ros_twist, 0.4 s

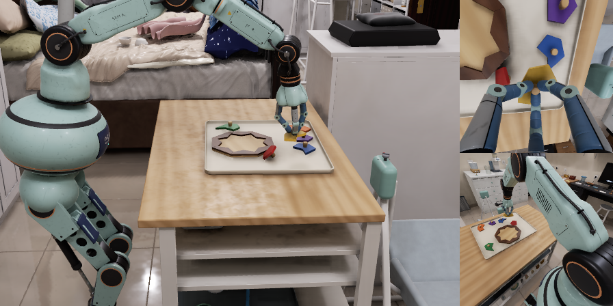R 654 -95 92, 13 6 -99, 87 -49 9, 9, tips 0 -14 144, 10 4 146, -12 5 145. Base. Camera 368 -1632 661, 5 92 -39, 100 -5 1

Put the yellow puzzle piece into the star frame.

twist: {linear: {x: -0.048, y: 0.052, z: 0.005}, angular: {x: 0.00, y: 0.00, z: 0.66}}
gripper: {position: 0.000}
thumb: {thumb_x: 0.000, thumb_y: 0.000, thumb_z: 0.000}
index: {index_x: 0.000, index_y: 0.000, index_z: 0.000}
middle: {middle_x: 0.000, middle_y: 0.000, middle_z: 0.000}
cmd_vel: {linear: {x: 0.000, y: 0.000}, angular: {z: 0.000}}
